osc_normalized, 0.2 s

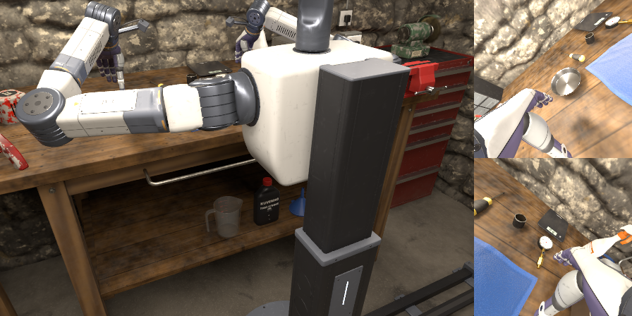R 679 -135 1115, -3 0 -100, 100 -4 -3, 96, tips 15 -12 123, 21 106 124, 4 106 125, -13 107 122, -28 104 102. L 525 360 1150, -3 -1 -100, -100 3 3, 96, tips 15 12 123, 21 -106 124, 4 -106 125, -13 -107 122, -28 -104 102. Base. Camera -576 454 1477, 79 -35 -50, -41 -91 -2

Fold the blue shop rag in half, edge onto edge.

[0.005, -0.004, -0.019, 0.000, 0.000, 0.000, -0.74, 0.001, 0.075, 0.006, 0.000, -0.075, 0.006, 0.000, -0.075, 0.000, 0.000, -0.075, 0.000, 0.000, -0.056, 0.031, 0.074, -0.078, -0.018, 0.000, 0.000, 0.000, -0.75, 0.000, -0.069, 0.006, 0.000, 0.075, 0.006, 0.000, 0.075, 0.000, 0.000, 0.075, 0.000, 0.000, 0.056, 0.031, 0.000, 0.000, 0.000]
